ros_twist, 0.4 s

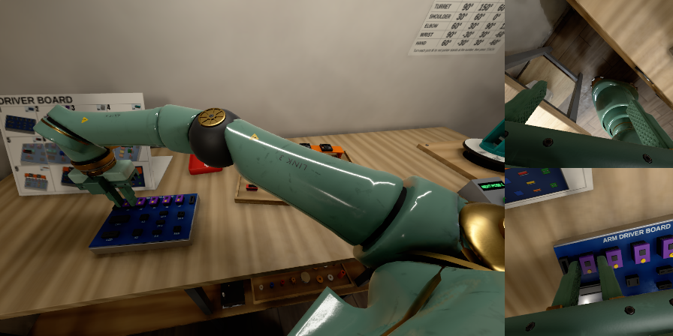R 615 39 58, 0 0 -100, -53 -85 0, 24. L 452 359 236, 0 0 -100, 0 -100 0, 110. Base. Head -38 40. Camera 181 -52 415, 61 -47 -64, -61 -79 0

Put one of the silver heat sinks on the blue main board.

right_twist: {linear: {x: 0.000, y: -0.006, z: 0.027}, angular: {x: 0.00, y: 0.00, z: 0.01}}
right_gripper: {position: 0.024}
left_twist: {linear: {x: 0.000, y: 0.000, z: 0.000}, angular: {x: 0.00, y: 0.00, z: 0.00}}
left_gripper: {position: 0.110}
cmd_vel: {linear: {x: 0.000, y: 0.000}, angular: {z: 0.000}}
head: {pan: 0.00, tilt: 0.00}
